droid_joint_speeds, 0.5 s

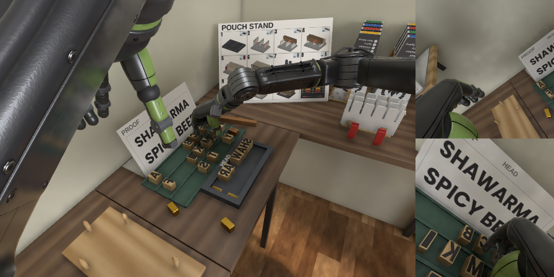R joints 61 46 -68 99 40 -68 54, 574 -214 49, 5 0 -100, 100 0 5, 25, tips 15 19 124, 15 75 125, 6 43 74, -10 40 66, -21 39 60. L joints 98 32 -56 111 72 -114 67, 448 116 352, 0 0 -100, -100 0 0, 96, tips 15 12 123, 21 -106 124, 4 -106 125, -13 -107 122, -28 -104 102. Torso joints 356. Base. Camera 240 256 514, 44 -63 -64, -85 -52 -7

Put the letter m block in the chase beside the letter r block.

[-0.06, -0.01, -0.01, -0.04, -0.06, 0.06, 0.02, 0.83, 0.000, 0.012, -0.002, 0.001, -0.009, -0.002, 0.000, 0.000, 0.000, 0.000, 0.000, -0.002, 0.000, 0.000, -0.002, 0.00, 0.00, 0.00, 0.00, 0.00, 0.00, 0.00, 0.00, 0.000, 0.000, 0.000, 0.000, 0.000, 0.000, 0.000, 0.000, 0.000, 0.000, 0.000, 0.000, 0.000, 0.000, 0.000, 0.000, 0.000, 0.000, 0.000]
